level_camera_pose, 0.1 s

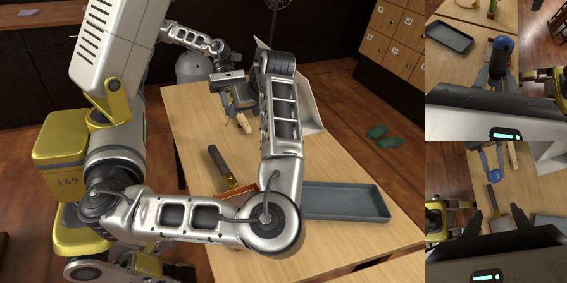R 90 421 585, -15 85 50, 96 1 27, 61. L 69 498 701, 22 57 -79, -96 0 -27, 31. Base. Camera 732, 0 67 74, 100 -1 0
R522605396485585550596501527061 L517624425522557421404500473031 B500500500

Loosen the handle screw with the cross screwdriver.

R522605404486585550596500527063 L517624425522557421404500473021
